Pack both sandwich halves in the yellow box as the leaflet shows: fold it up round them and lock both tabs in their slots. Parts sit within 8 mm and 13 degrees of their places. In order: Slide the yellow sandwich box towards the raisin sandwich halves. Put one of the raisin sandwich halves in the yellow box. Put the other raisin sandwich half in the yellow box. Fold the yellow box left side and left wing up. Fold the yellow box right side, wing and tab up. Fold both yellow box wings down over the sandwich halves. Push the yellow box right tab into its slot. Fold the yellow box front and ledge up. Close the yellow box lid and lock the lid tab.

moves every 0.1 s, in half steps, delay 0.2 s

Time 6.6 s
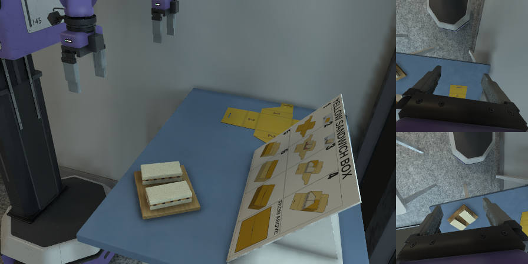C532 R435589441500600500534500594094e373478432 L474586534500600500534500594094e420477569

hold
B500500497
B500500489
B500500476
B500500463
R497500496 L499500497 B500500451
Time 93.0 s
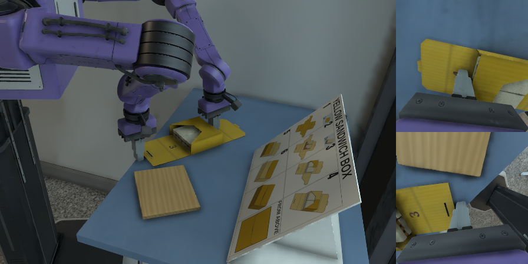C532 R463649447500600500418500442000e488547383 L519649485507600504419508442000e473546537

R510496507
R506488505
R508476506
R510464507e499478488 L496512498499500502500
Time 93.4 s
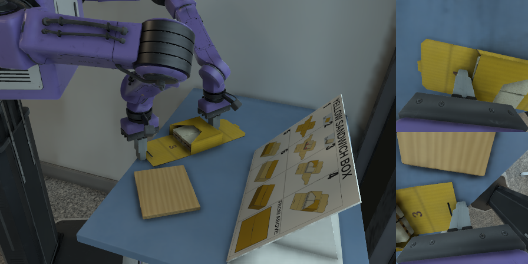C532 R465649448499600499418499442000e488547383 L519649485507600504419508442000e473546537

R515454510
R521450513
R527448518
R532450521
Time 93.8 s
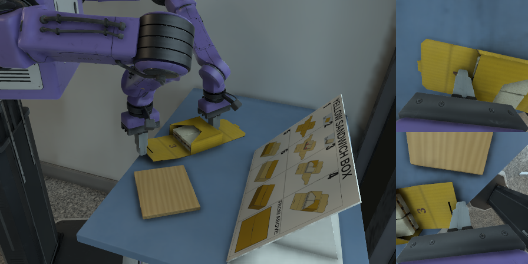C532 R465645449499600499418499443000e488544382 L519649485507600504419508442000e473546537

R537456525504500497500
R540464527505500494500
R542474528513500482500e497488492
R548484533521500471500e497500492
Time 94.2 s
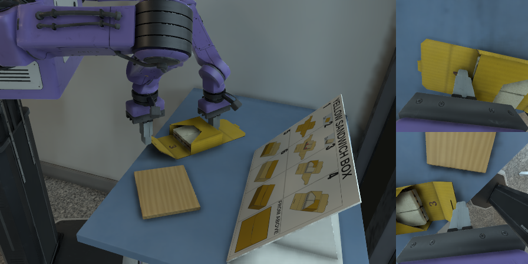C532 R469637451500600500418500443000e487539382 L519649485507600504419508442000e473546537

R554500536529498461500
R553514538530500457500
R545538531527500464500
R534556526520500474500
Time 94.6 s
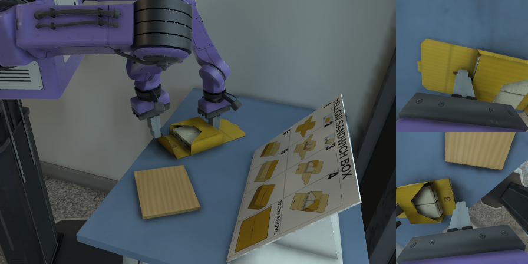C532 R476634456514599509419517443000e487537381 L519649485507600504419508442000e473546537

R525560517e504554509
R519552512
R515536510
R513524506
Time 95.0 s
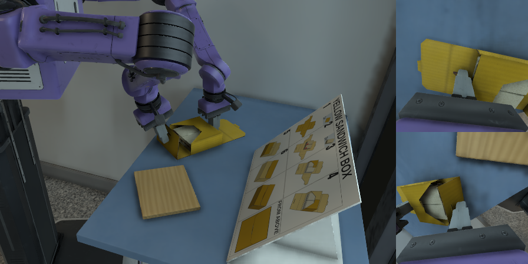C532 R481641460527594519423533446000e488543382 L519649485507600504419508442000e473546537

R500514500496500507500
R487508489489500517500
R479512483482500527500
R479518483477500533500
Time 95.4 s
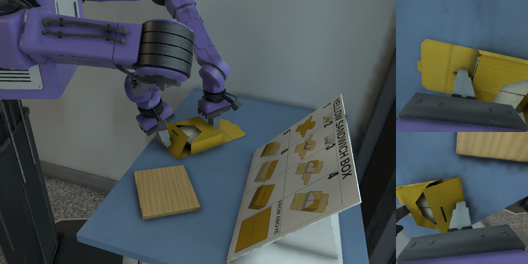C532 R482645461527594519423533446000e488547383 L519649485507600504419508442000e473546537

R486526488475500537500e503504530
R494526495476500535500e503510530
R503520504482500527500e502514523
R512510508
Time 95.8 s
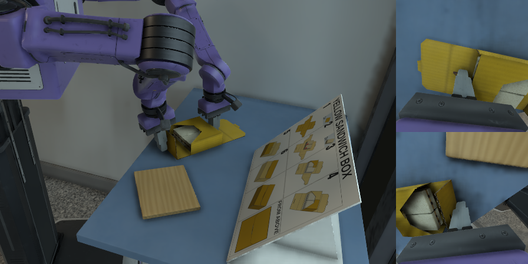C532 R479648458511599508419514443000e488546386 L519649485507600504419508442000e473546537

R513500509
R512496508500500500500
R508490506506500492500
R508482506510500485500
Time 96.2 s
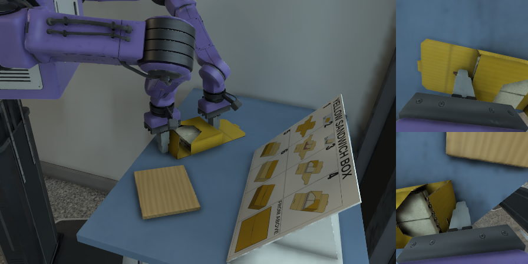C532 R480649459502600501418502443000e488547389 L519649485507600504419508442000e473546537

R510476507515500479500
R513472509519500476500
R515470510520500474500
R518470513521498472500e497490479
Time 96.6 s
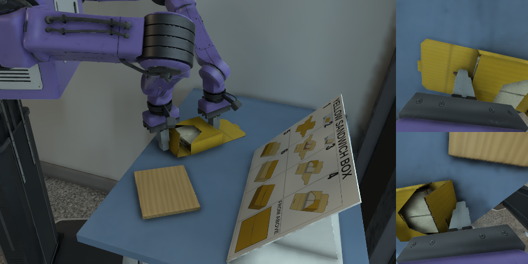C532 R480647459509599506418511443000e488545388 L519649485507600504419508442000e473546537

R523472516518498473500e498494481
R525478517517500475500
R529482519513500482500
R531490522507500490500
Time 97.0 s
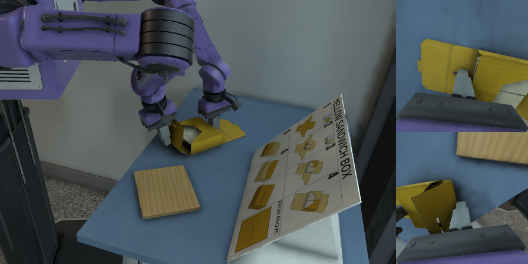C532 R482643461522596515421527445000e488543385 L519649485507600504419508442000e473546537

R535498524499500502500
R531502522494500508500
R494494495496500509500
R454482468500500504500
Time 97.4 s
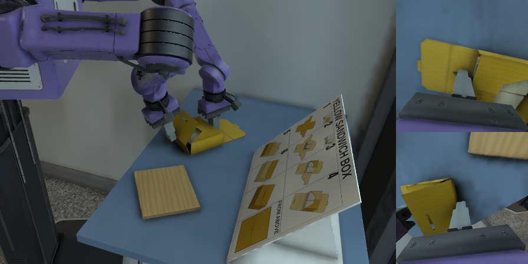C532 R487641464527595518423532446000e488543385 L519649485507600504419508442000e473546537

R444482461e496486469
R459488470503500499500
hold
R496500496
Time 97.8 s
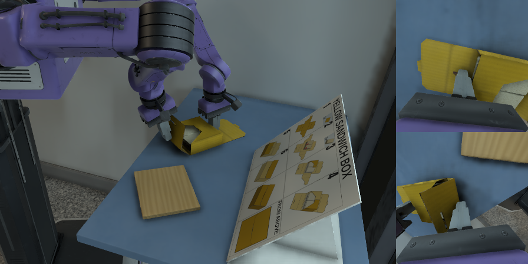C532 R482639460524595517422530445000e488540384 L519649485507600504419508442000e473546537

hold
hold
R507506504504500491540
R513512509511500483540
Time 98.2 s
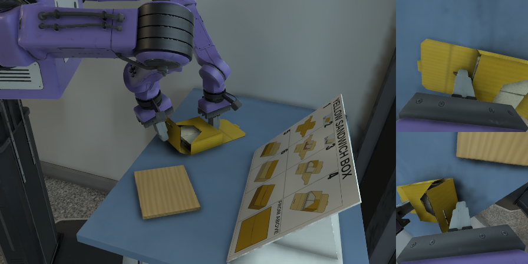C532 R480639459525595518422530445000e488540383 L519649485507600504419508442000e473546537

R518516513517500475535
R521516515520502474500
R526510520521500472500
R535504524520500474500
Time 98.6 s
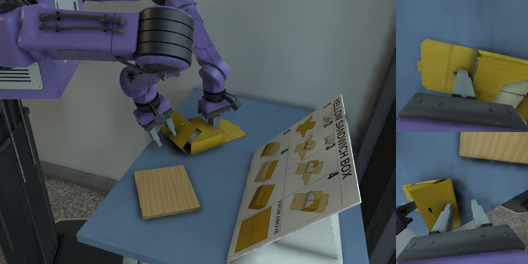C532 R482640460531593521424537447044e488542383 L519649485507600504419508442000e473546537

R538496526514500480500
R538490526507500490500
R535490524497500501500
R532490521492500512500
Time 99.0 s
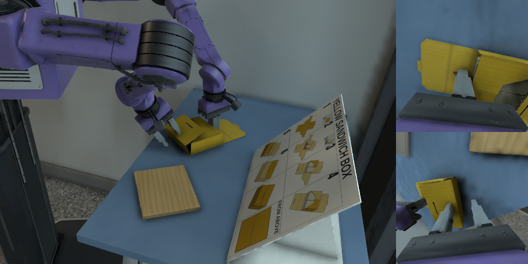C532 R486641463543585530430552452044e488547382 L519649485507600504419508442000e473546537

R527492518486500520500
R526494515484500523500e501470525
R521496515483500525500
R518496513484500523500
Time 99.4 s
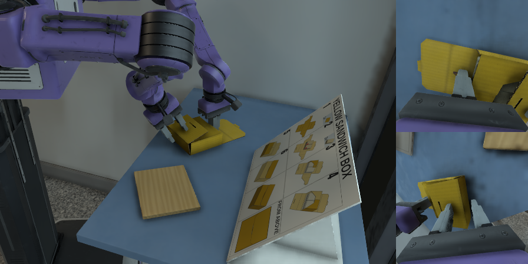C532 R491639467540588527428548450044e488544385 L519649485507600504419508442000e473546537

R516500513489500517500
R514506512
R512512508
R511514505 L497512501
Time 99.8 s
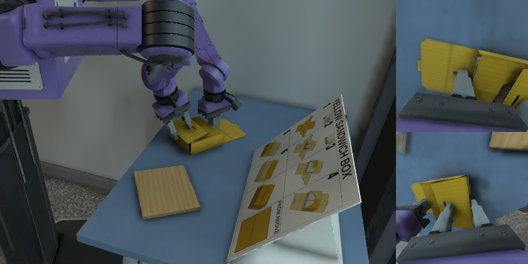C532 R494638469529593520423535447044e488540389 L519649485507600504419508442000e473546537

L503506504
L511498510
L532488525498500504500
L555482541498500504500
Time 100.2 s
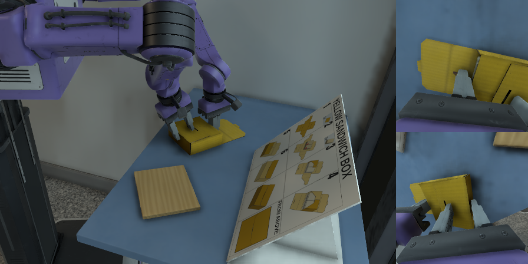C532 R495640470528594519423534446044e488541390 L519649485507600504419508442000e473546537

L579480557496500504500
L592484566495502506500
L597490569495502506500
L596496568495502506500
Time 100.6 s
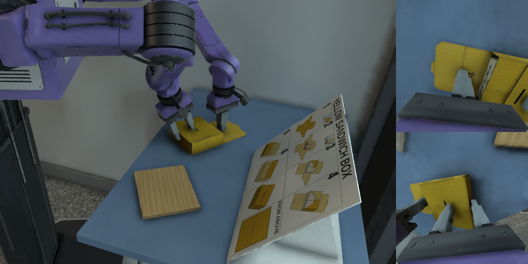C532 R495640470529594520423535447044e488541390 L527647491505600503419505442000e473546538

L579508557
L559518543
L536524527499500502500
L521524513
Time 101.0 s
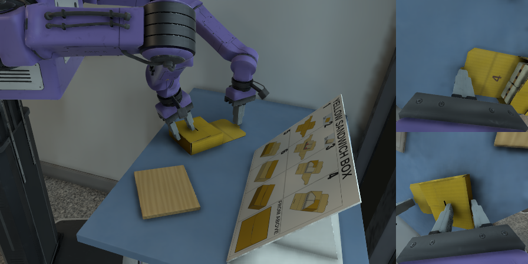C532 R495640470529594520423535447044e488541390 L541646501501600500418501443000e474552535

hold
L504510502
R500504500
hold
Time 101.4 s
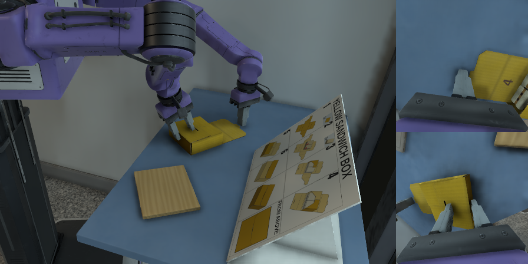C532 R495640470529594520423535447044e488541390 L544649503500600500418500443000e474557531

hold
L490504493
L479506487500498500500
L479506485
hold
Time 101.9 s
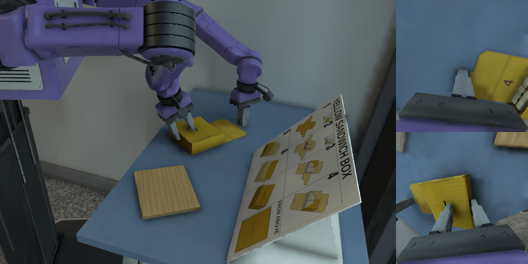C532 R495640470529594520423535447044e488541390 L544649503501600500418501443000e474557531

L488502492
L492498494
L492494494
L496492496
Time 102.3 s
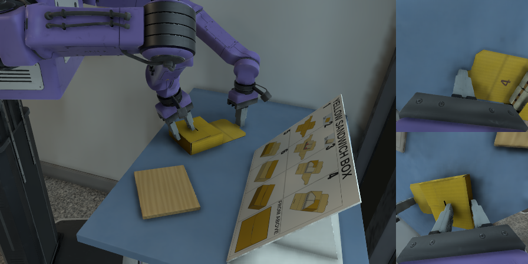C532 R495640470529594520423535447044e488541390 L543649502501600500418501442000e474556532

L505492503
L513496509
L515506510
L512512508501500498500
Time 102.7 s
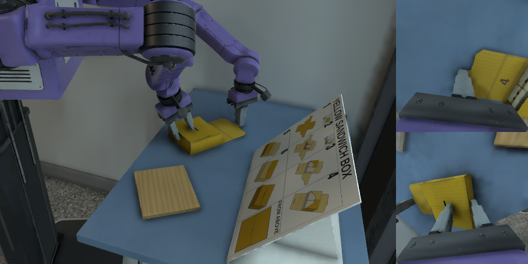C532 R495640470529594520423535447045e488541390 L542648502501600500418501442000e474555533

L505512503509500487500
L501506498520500474500
L497500496526500462500
L496500496530500457500
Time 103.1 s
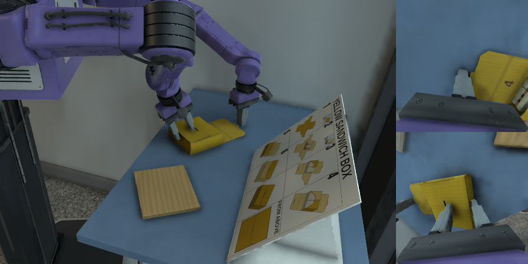C532 R495640470529594520423535447045e488541390 L544649503503600502419504442000e474556532

L492500494529500456500
L487500491526502462500
L485500490518502473500
L487500491510500485500
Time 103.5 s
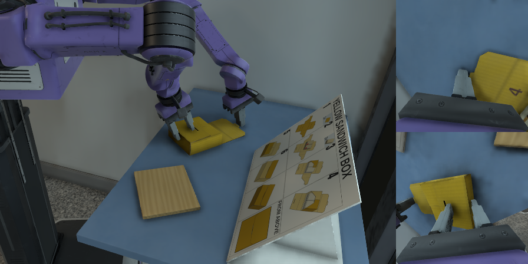C532 R495640470529594520423535447045e488541390 L544649503523596516422528444000e474549534

L492498494
L494494495
L492492494
L490490493
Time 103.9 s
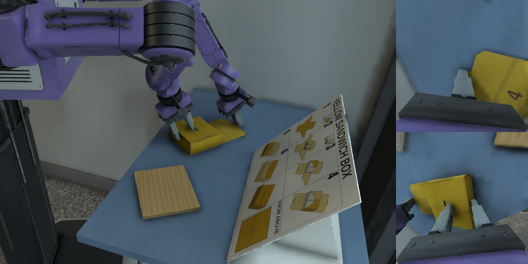C532 R495640470529594520423535446045e488541390 L542648502534591523426542447000e475545532

L487492491
L486496488
L484500487
L484502487497500505500
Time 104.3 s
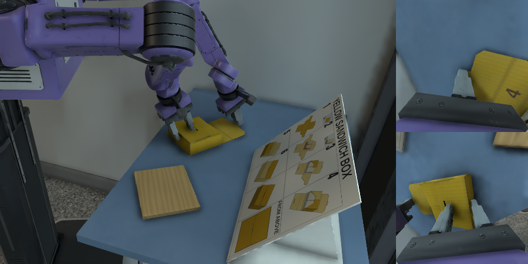C532 R495640469528594520423535446045e488541390 L542647502535591524426542447000e475544532

L492498494491500513500
L505496503484500523500
L519498512478500531500
L521504515475500537500
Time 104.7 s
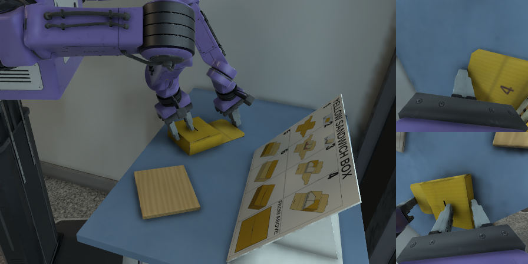C532 R495640469529594520423535447045e488541390 L540647500532592522425539447000e474543533

L518516513472500538500
L512526508473500536500
L505524503479502528500
hold
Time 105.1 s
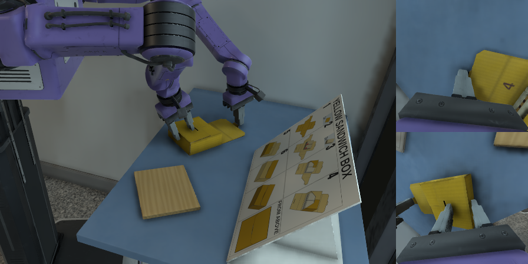C532 R495640470529594520423535447045e488541390 L542647502514598510420518443000e474548534

hold
hold
hold
hold
